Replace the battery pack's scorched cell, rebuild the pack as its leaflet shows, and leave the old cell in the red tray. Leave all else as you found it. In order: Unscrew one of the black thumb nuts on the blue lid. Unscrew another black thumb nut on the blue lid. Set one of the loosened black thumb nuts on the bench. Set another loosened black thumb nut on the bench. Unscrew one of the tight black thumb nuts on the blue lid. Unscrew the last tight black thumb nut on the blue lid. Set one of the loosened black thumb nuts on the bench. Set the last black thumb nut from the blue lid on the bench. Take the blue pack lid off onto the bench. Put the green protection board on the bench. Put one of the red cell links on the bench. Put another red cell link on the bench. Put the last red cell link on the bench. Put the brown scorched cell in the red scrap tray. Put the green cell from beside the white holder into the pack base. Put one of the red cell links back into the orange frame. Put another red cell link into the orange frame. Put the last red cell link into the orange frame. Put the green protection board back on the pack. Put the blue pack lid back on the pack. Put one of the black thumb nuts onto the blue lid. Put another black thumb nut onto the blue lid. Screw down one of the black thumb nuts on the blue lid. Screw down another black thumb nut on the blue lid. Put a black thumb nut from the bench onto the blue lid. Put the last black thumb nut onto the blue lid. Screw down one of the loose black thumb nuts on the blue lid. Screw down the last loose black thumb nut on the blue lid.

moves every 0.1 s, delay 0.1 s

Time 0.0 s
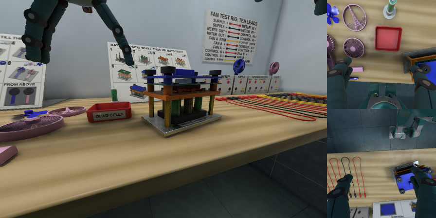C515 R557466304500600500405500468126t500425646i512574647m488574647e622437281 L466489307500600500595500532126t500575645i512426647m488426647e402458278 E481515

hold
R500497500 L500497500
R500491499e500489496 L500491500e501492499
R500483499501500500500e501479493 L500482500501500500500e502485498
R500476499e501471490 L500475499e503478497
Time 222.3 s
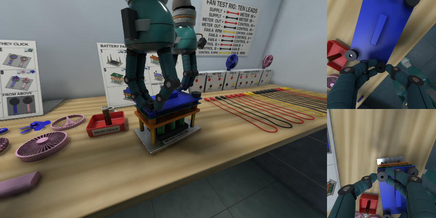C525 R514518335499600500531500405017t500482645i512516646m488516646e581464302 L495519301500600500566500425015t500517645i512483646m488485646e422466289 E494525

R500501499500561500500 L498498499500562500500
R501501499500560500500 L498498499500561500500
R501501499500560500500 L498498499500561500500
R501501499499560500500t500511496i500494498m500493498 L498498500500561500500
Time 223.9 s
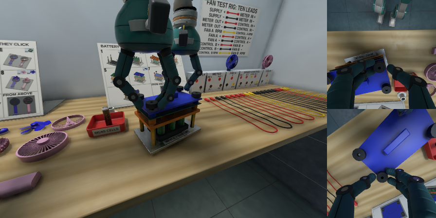C525 R514519334499600500401499511024t500479645i512519646m488520646e582464302 L494519301500600500404500473025t500521645i512477646m488479646e421466289 E494525

R499500500500463500500t500498500m500501500 L502500501500463500500m500500501
R499500500500446500500m500501500 L502500501500446500500t500502500
R499500500500440500500 L501499500500440500500m500500501
R500500500501439500500t500500501 L500500500500439500500t500501500
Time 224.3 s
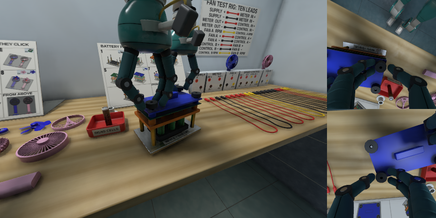C525 R514519334499600500416499445027t500477645i512521646m488521646e581464302 L495518301500600500443500418027t500523645i512478647m488478647e422466289 E494525

R500500501501439500500i500501501 L500500500500439500500
R500500501500440500500 L500500500500439500500
R500499500500440500500 L500500499500440500500
R500499500500439500500 L500500499500439500500
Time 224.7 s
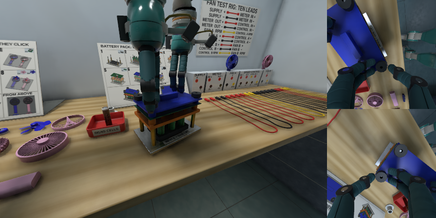C525 R514519334499600500491500400028t500477646i512522647m488522646e581465302 L495519301500600499529499404027t500523645i512478647m488478647e421466289 E494525

R500499500501439500500 L500500500500439500500
R499500500501439500500 L500500500500439500500
R500500499500440500500 L500500500500440501500e500496500
R500500499500440500500 L500500500500440501500
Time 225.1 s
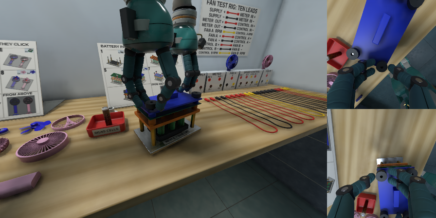C525 R514518334499600500572500430028t500477646i512522647m488522646e581465302 L495519301500600500593500463027t500523645i512478647m488478647e421466289 E494525

R500500500500439500500 L500499501500439500500
R500501500501439500500 L500500500500439500500
R500501501501439500500 L500500500500439500500
R501500501500440500500 L500501500500440500500
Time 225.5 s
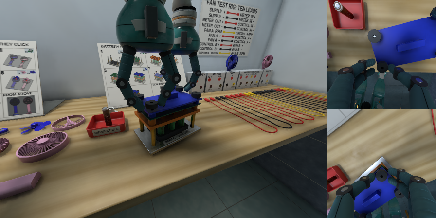C525 R514519334500600500599500514028t500477646i512522647m488522646e582465302 L495518301500600500586500550028t500523645i512478647m488478647e421466289 E494525

R501500500500440500500 L500501500500440500500
R500500500500439500500 L500500500500439500500
R500500500501439500500 L500499500500439500500
R500500500501440500500 L500500500500440501500
